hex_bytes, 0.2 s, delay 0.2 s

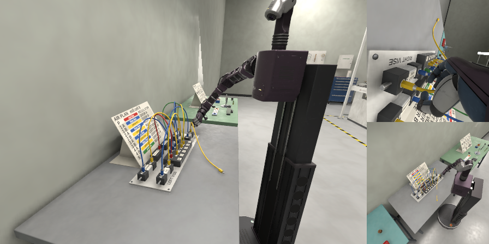R 69 449 1265, -79 58 -20, 24 -1 -97, 10, tips 14 23 91, 15 56 92, 5 36 62, -8 33 56, -18 32 50. Base. Camera 541, 1 31 95, 100 -2 0

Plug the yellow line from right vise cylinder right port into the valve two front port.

74A91475484B92794BE03800800800800800800800800800800800800800800800800800800
